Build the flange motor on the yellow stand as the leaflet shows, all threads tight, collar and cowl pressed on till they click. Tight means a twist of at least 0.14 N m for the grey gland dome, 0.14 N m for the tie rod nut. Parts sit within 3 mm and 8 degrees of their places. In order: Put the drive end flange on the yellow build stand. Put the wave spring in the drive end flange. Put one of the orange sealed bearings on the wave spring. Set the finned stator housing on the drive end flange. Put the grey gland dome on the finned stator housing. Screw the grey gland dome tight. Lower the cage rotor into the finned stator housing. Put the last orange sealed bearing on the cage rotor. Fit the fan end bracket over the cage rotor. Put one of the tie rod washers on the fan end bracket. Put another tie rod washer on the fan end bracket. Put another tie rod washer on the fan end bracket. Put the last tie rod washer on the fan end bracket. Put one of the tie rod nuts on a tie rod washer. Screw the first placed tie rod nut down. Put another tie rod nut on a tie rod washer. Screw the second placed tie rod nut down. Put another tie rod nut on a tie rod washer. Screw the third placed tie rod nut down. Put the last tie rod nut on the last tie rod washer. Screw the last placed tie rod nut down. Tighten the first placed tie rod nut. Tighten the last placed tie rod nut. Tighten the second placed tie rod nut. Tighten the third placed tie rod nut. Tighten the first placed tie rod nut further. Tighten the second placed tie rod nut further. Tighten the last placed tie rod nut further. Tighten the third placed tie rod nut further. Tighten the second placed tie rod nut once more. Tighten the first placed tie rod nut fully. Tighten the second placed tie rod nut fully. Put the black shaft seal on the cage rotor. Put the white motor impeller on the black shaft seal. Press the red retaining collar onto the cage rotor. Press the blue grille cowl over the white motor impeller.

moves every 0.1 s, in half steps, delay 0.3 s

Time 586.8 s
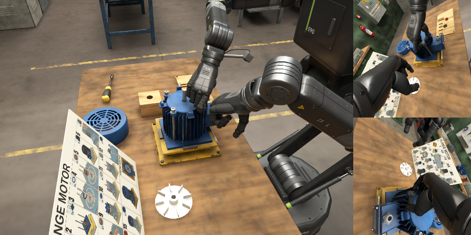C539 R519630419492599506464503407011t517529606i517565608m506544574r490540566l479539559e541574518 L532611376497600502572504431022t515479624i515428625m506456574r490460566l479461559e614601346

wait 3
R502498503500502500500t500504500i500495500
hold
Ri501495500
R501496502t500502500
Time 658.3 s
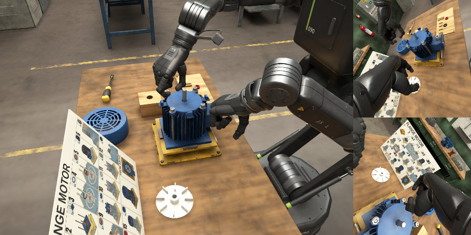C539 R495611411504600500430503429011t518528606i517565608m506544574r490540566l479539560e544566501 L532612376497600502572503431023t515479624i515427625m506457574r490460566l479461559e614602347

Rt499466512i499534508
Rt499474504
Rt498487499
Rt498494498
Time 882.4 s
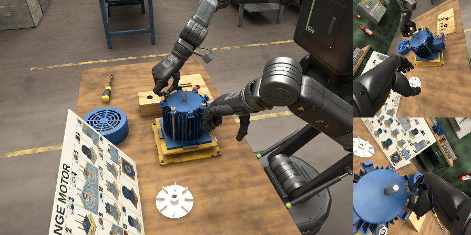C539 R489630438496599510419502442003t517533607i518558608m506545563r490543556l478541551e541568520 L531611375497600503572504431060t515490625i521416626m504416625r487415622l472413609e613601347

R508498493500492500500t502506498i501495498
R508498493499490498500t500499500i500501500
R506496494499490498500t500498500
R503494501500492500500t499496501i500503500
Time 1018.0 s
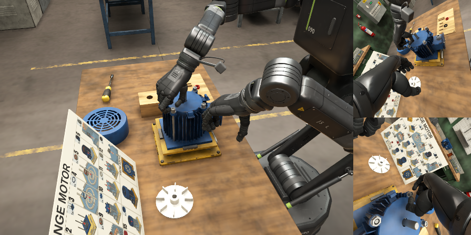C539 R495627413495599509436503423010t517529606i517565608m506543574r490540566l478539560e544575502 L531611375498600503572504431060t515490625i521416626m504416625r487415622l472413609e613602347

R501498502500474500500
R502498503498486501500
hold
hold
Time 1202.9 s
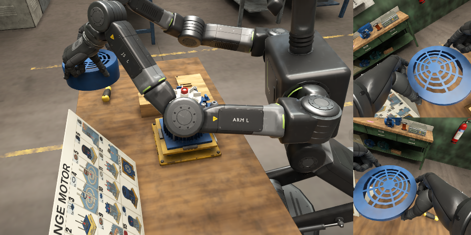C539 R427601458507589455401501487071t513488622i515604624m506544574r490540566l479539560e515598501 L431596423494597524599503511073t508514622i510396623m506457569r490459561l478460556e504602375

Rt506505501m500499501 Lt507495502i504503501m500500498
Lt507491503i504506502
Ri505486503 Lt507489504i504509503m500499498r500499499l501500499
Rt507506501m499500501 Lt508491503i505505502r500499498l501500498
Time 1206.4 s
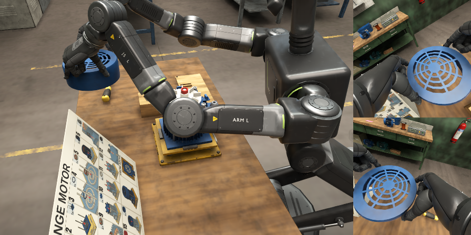C539 R427602458507589455401502488071t512487622i515603624m506543574r490540566l479539560e515598501 L431596423494597524599503511073t507514622i511395623m506456566r490458558l478459553e504602375

Lt508492504i504503502
Rt509506501m500500501 Lt508493503i504501501m500500501r500500501l500500501
Rt509506502 Lm500501502
Lt508490504i504505502
Rm500499501 Lt508487504i504509503m500500499r500500499l501500500
Rt508506502 Lt509484505i504512504l501500499
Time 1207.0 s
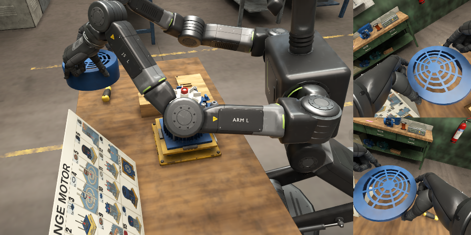C539 R427601458507589455401502488071t512488622i515603624m506544574r490540566l479539560e515598501 L431596423494597524599503511073t507514622i511395623m506455565r490458558l478459552e504602375

Rt508507502 Lt509487504i504510503m500499498r500499498l500499498
Rt508506501 Lt510491503i504506502m500499498r500499498
Lt509492503i504505502m500500499
Ri505487503 Lt509493503i504503502r500501500l501500500
Rt508507502 Lt508494503i504502501m500501502r500501502l501501501
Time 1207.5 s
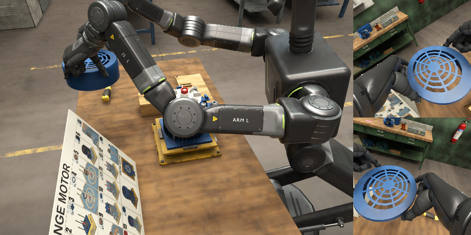C539 R427602458507589455401501488071t512487622i515603624m506543575r490540566l479539560e515598501 L431596423494597524599503511072t507512622i511396624m506455564r490457557l478458552e504602375

Lt508495503i504500501m500501503r500501503l501501502
Lm500501504r500501503l500501503
Rm500501500 Lt509496502i504500501m500500504r500501503l500501503
Lt509498502m500500504r500501503l500501503
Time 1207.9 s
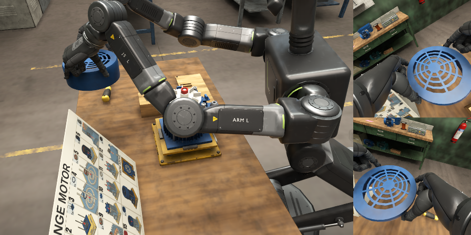C539 R427601458507589455401502488070t512487622i515603624m506543575r490540566l479539560e515598501 L431596423494597524599503511072t507513622i511396624m506456565r490458558l479459552e504602375

hold
Lm500500502r500500502l501501502
Rt508506502 Lt509494503i504503502m500500502r500500502
Lt509488504i504509503m500500501r500500501
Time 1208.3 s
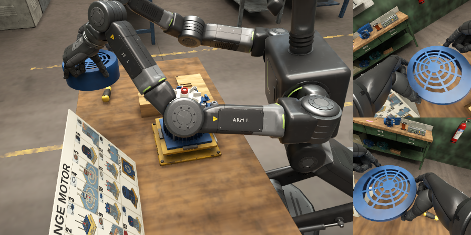C539 R427601458507589455401501488071t512487622i515603624m506544574r490540566l479539560e515598501 L431596423494597524599503511073t507513622i511394623m506456570r490459562l478460556e504602375

Lt509483505i504514504m500500497r500500497l500499498
Lr500500497l501500497
Lt509490504i504507503l501499498
Rt508506501i504487503m500500501 Lt510493503i504504502m500500497r500500497l501499498
Lt510495503i504503502m500500497l500499498
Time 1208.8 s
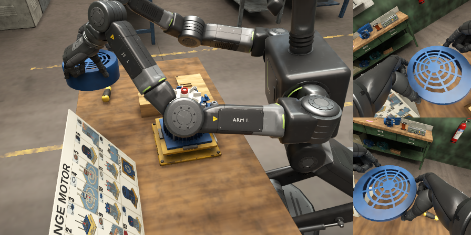C539 R427601458507589455401501488071t512487622i515603624m506544574r490540566l479539560e515598501 L431596423494597524599503511069t507511622i511398624m506456570r490459562l479460556e504602375

Lt510496503i504503502r500499498
Rm500499500 Lt510490504i504508503
Lt510488504i504509503m500499499r500499499l500499499
Lt509486505i504511504m500499498
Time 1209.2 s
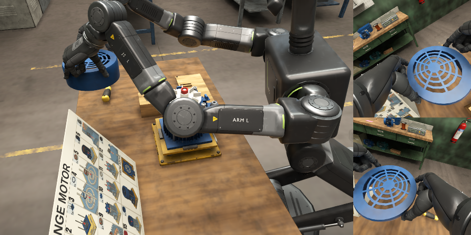C539 R427602458507589455401502488070t512488622i515603624m506544574r490540566l479539560e515598501 L431596423494597524599503511072t507512622i511395623m506456566r490459559l479460554e504602375

Lt509487504i504509503r499499498l500499499
Lt509489504i504506503
Lt509492503i504503501
Lt510495503i504502502m500500501r500500501l500501501
Lt509492503i504505502m500500502r500500502
Lr500500501
Lt510491504
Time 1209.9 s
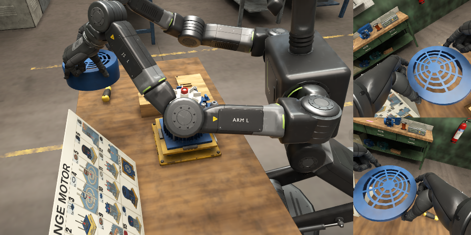C539 R427601458507589455401502488070t512488622i515603624m506543574r490540566l479539560e515598501 L431596423494597524599503511073t507513622i511396623m506455564r490458557l478458552e504602375

Rm499500501 Lt511492504i504503502
Ri505486504 Lt510494503i503502501m500501501r500500501l501500501
Lt510496502i504502501m500501502r500501502l501500502
Rm500500501 Li504502501m500501503r500501503l501501502
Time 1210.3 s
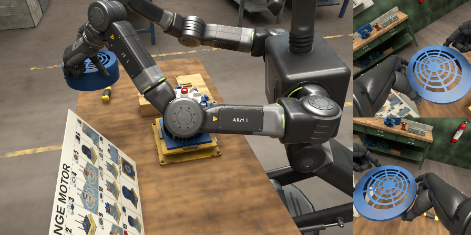C539 R427601458507589455401501488070t512488622i515603624m506543574r490540566l479539560e515598501 L431596423495597524599503511073t507513622i511396623m506455565r490458558l478459553e504602375

Lt509498502i504500501m500500503r500501503l500501502
Lm500500503r500501503l500501502
R507492484498496501500 Lt509497502m500500503l500500502
Rm501500500 Lr500500502l501500502
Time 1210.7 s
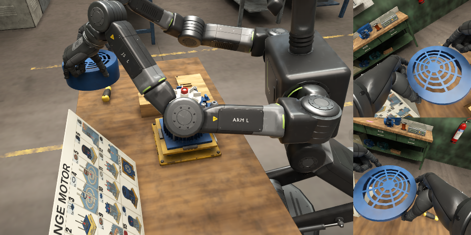C539 R427601458507589455401501488070t512488622i515603625m505543574r490540566l479539560e515598501 L431596423494597524599503511072t507512622i511396623m506457568r490459560l479460555e504602375

Lt509497502m500500502
R509490483
Lr500500501l500500501
Rm500501500 Li504502501
hold
Lm500500501
Lt509490504i503506503
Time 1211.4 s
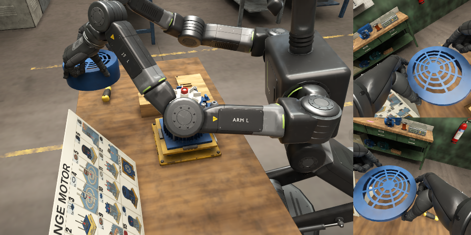C539 R427601458507589455401501487070t512488622i515603625m506543574r490540566l479539560e515598501 L431596423494597524599503511076t507515621i511393623m506456572r490459564l479461558e504602375

Lt509482506i503512504m500500498r500500498l500500498
Lt509476507i503518505m500500497r500500497
Rm500499500 Lt509479506m500500497l501499497
Lt510480506m500500497r500500497
Lt510484505i504512503m500500497r500500497l501499498
Lt511487505i504508503m500500497l500500498
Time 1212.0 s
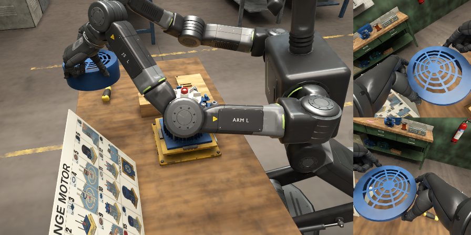C539 R427601458507589455401501487071t512488622i515603625m506544574r490540566l479539560e515598501 L431596423494597524599503511073t507514621i511396623m506456570r490459562l478461556e504602375

Lt511490504i504504502m500500497r500499497l500500498
Rt509505502 Lt510493503i503502501m500500497l500499498
Li503505502m500499499r500499499l500499499
Rt509506502 Lt510488504i503510503
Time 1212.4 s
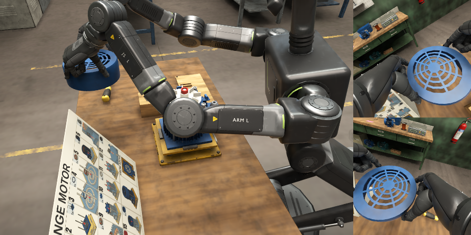C539 R427601458507589455401501487070t512488622i515603625m506543574r490540566l479539560e515598501 L431596423494597524599503511071t507512622i511397624m506456567r490459560l479460554e504602375

Lt510482505i503514504
Ri504488503 Li503512504m500500499r500499499l500500499
Lt511487505i504507503m500500498
Lt511490504i504504502r500499498
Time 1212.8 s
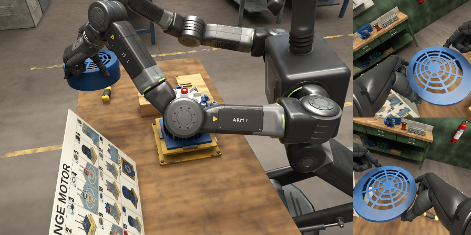C539 R427601458507589455401502487071t512486622i515602625m506543574r490540566l479539560e515598501 L431596423494597524599503511073t507514621i511397624m506456565r490458558l478459552e504602375

Lt511492504i503501501r499500500
Li503501501m500500502r500500501l501500501
Lt511490504i503504502r500501502
Lt511486505i503509503m500500501r500500501
Lt511482505i503514504m500500499r500500499
Lt511482505i503515504r500499498l500500499
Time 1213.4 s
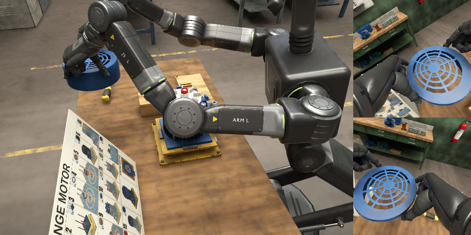C539 R427601458507589455401501487071t512487622i515603625m506543574r490540566l479539560e515598501 L431596423494597524599503511074t507514621i511395623m506456564r490458557l478459552e504602375

Lt511487504i503509503m500499498
Ri505487503 Lt511491503i503505502
Lt511493503i503503501
Lt511495503i503503502m500501502r500500501l500500501
Lt510496502i503501501m500501503r500501502l500501502
Lt510496502m500501504r500501503l501501503
Lt510495503i504501501m500501504r500501503l501501503
Lt511491504i504506502r500501503
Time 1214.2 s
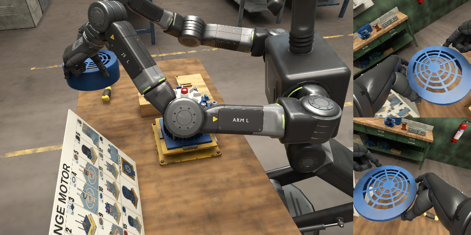C539 R427601458507589455401501487070t512487622i515603624m506543574r490540566l479539560e515598501 L431596423494597524599503510072t507513622i511396624m506455563r490457557l478459552e504602375

Lt511489505i504508503m500500501r500500501
Lm500500499r500500499l500500499
Lm500499498l500499498
Lt510490504i503504502r500500498
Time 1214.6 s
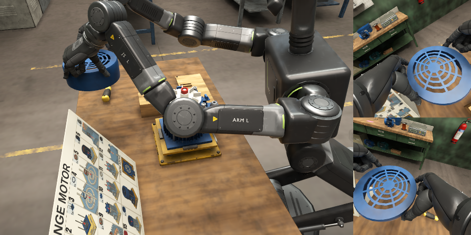C539 R427601458507589455401501487070t512488622i515603624m506543574r490540566l479539560e515598501 L431596423494597524599503511075t507515621i511394623m506457568r490459561l479460555e504602375

Lt510491504i503503502 B499500500
Rt510506501 Lt510489504i503505502 B494499502
Ri506487503 Lm500500499 B483496506
Rt510506502 B471493510
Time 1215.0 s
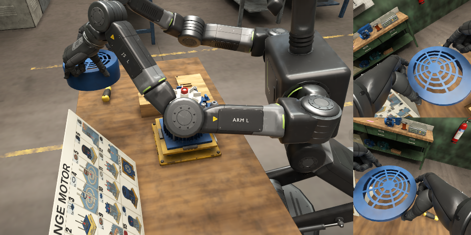C539 R427601458507589455401502487070t512488622i515603624m506543574r490540566l479539560e515598501 L431596423494597524599503511074t507514622i511396624m506456567r490459559l479459553e504602375

Lt510490504i503507503 B460490513
Rm500501500 Lt510489504r499499499 B451488515
Rt509507502 Lt510491504i503504502m500500499l500500499 B443486518
Li503504502 B437485520
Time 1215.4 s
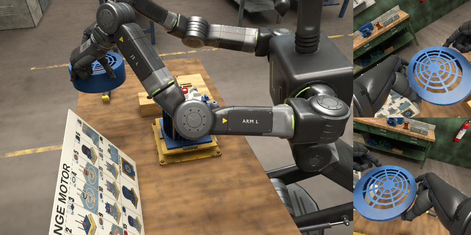C539 R437601455509589455401502485071t512486621i515602624m506543574r490540566l479539560e524598501 L442596420494597524599503513073t507513622i511396624m506456566r490459559l479459553e516602374

Lt510488504i503507502r500500499 B434483522
Lt511486505i503509503m500500499 B434483522
Li503509503r500499499l500499499 B433483522
Lt511491504i503506503m500500498r500499499 B437485520
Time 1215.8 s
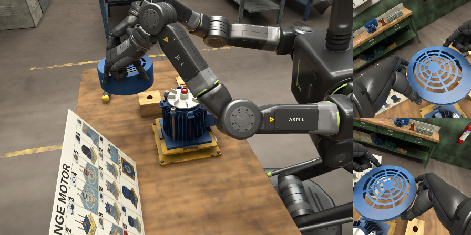C539 R458601450510589456402502480071t512488622i516603624m506544574r490540566l479539560e539598500 L465596416493597523598503518073t507513622i511395623m506456565r490458558l478459552e537602373

Ri505486504 Lt512493503i503504502m500500499 B441485519
Lt511494503i503504502m500500501r500501501l501501501 B448487517
Lt511491504m500500502 B456489515
Lm500500502 B467492511
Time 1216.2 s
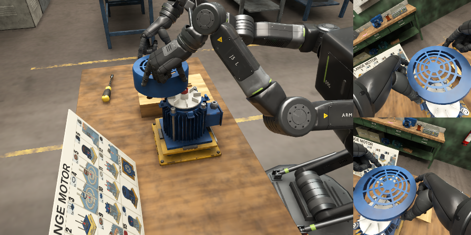C539 R488601446513589456404501474071t512488622i516603624m506544574r490540566l479539560e568598501 L496596412491597523597503524074t507514621i511395623m506455563r490457557l478458552e574602375

Ri504486503 Lt511492504m500500502r500500501l500500501 B479495507
Lt512488504i503508503m500500501 B490498503
Lt512485505i503511504
Li503510503m500500499r500500499l500500499
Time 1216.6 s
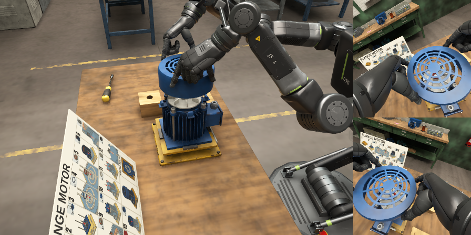C539 R502601445514589457404501471071t512488622i516603625m506544574r490540566l479539560e578598501 L511596411490597522596504527073t507513622i511395623m506456565r490458558l479459553e589602376

Lt512489505i503505502
hold
Lt512493503i503503502l501500500
Lt511495503i503503502m500500501r500500501l501500501
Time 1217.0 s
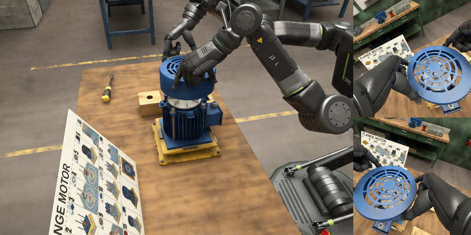C539 R501602444515589457405502470071t512488622i515603624m506544574r490540566l479539560e581598501 L511597411491597522596503527072t507512622i511396624m506456566r490458558l478459553e592602376

Li503505502m500500502r500500502l501500502
Lt510492503i503508503
Lt511490504i503506503m500501502
hold
